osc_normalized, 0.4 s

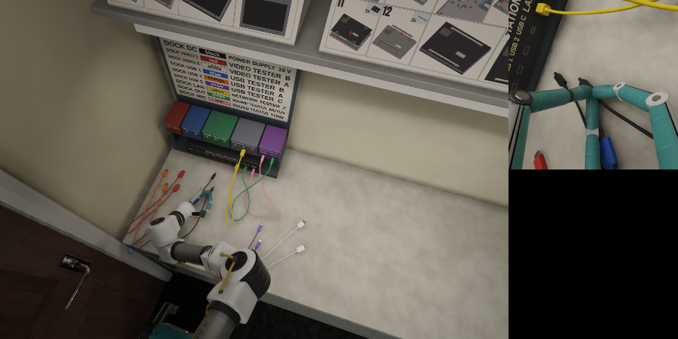R 670 8 12, 78 -12 -61, -61 10 -79, 0, tips 0 -7 200, 5 2 200, -6 2 200. Base. Camera 300 -313 1097, 44 15 -88, 34 -94 1

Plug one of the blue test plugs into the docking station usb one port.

[-0.005, 0.001, 0.100, 0.000, 0.000, 0.000, 1.00, 0.000, 0.000, 0.000, 0.000, 0.000, 0.000, -0.001, -0.007, -0.002, 0.000, 0.000, 0.000]
